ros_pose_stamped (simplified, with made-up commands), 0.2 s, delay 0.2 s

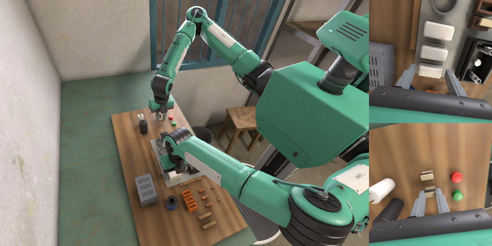R 452 -437 49, 0 0 -100, -99 14 0, 23. L 544 -132 57, 0 0 -100, -99 14 0, 64. Base. Camera 764 166 725, -43 -55 -71, -85 52 11
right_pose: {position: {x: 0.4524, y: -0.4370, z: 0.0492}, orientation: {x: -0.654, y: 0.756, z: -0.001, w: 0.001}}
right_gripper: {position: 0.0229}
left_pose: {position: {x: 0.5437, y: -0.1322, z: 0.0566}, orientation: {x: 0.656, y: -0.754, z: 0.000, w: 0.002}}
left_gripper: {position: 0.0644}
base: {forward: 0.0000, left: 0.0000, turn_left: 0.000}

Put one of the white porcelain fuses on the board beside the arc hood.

right_pose: {position: {x: 0.4524, y: -0.4366, z: 0.0504}, orientation: {x: -0.654, y: 0.757, z: -0.001, w: 0.001}}
right_gripper: {position: 0.0389}
left_pose: {position: {x: 0.5437, y: -0.1318, z: 0.0574}, orientation: {x: 0.656, y: -0.754, z: 0.003, w: 0.001}}
left_gripper: {position: 0.0414}
base: {forward: 0.0001, left: 0.0000, turn_left: 0.000}
